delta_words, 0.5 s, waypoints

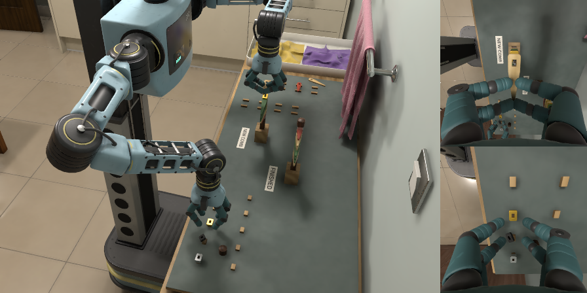R -16 915 751, 1 100 0, 98 -1 -22, 27, tips 19 -22 131, 19 22 131, -19 21 131, -19 -21 131. L 144 747 1100, 0 100 0, 97 0 -22, 2, tips 19 10 109, 19 -9 109, -19 -6 108, -19 6 108. Base. Camera 976, 1 66 75, 100 -2 0

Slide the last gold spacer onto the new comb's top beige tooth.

R right 0 tipaway 0 open 1t500500500i500500500m500499500r500500500 L down 15 close 2t500499499i500503498m500503498r500497498 B500500500
